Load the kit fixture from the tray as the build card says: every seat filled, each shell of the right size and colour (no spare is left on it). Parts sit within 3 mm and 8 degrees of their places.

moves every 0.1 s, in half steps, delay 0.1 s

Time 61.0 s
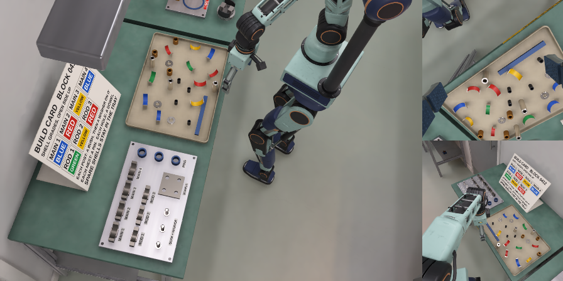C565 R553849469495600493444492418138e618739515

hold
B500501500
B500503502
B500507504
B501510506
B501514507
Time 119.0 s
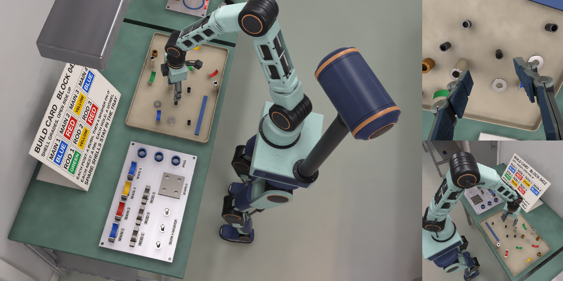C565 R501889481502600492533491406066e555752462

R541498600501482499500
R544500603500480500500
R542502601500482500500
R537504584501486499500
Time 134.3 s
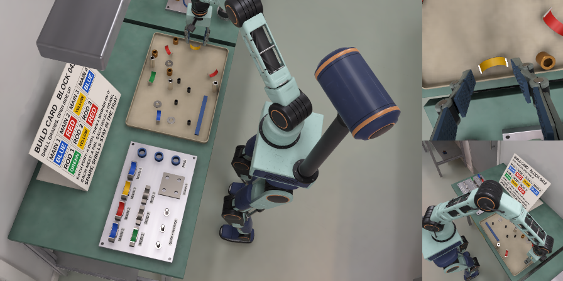C565 R519898545492600501401492511059e548771482

hold
hold
R499512499500500500504
R499524499
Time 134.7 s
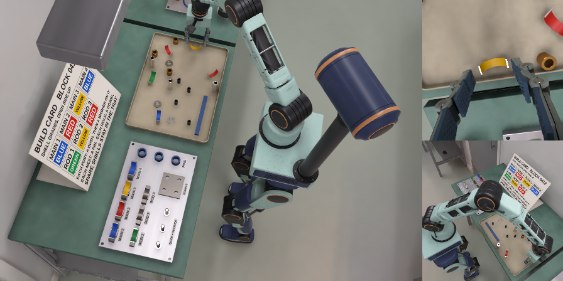C565 R519898545492600501401492511059e548771483

R497528500
R499522501500500500497
R500516500
R500512500
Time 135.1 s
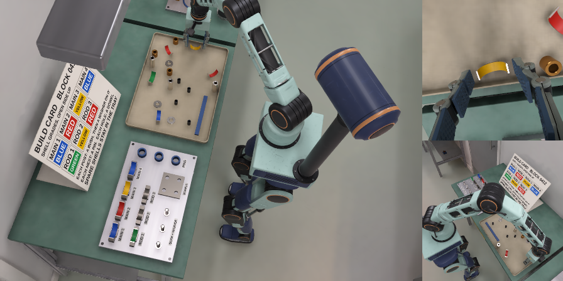C565 R519903545492600501401492511060e546774484

hold
hold
hold
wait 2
R500500500500500500460
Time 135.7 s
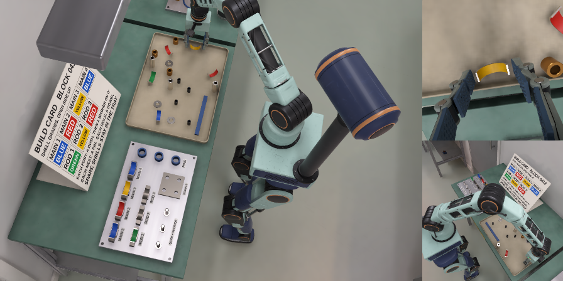C565 R519904545492600501401492511060e546775485

R500500500500500500460
R500500500500500500460
R500500500500500500460
R500500500500500500490
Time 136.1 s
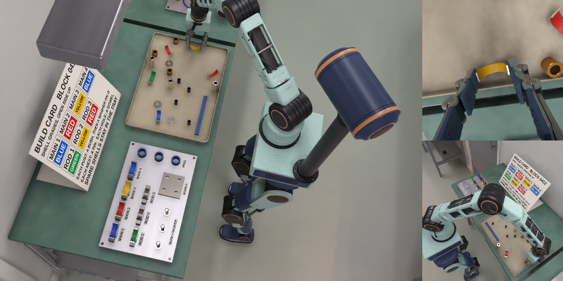C565 R519904545492600501401492511046e546775485

R500500500500500500490
R500494500500500500490
R500484500
R500472500
R499462501
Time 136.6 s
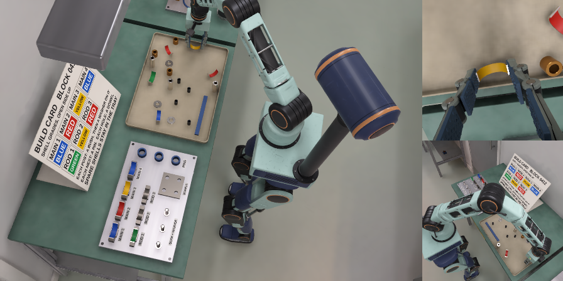C565 R519903545492600501401492511046e547774484

R497460500
R497468500
R499480501
R500492500
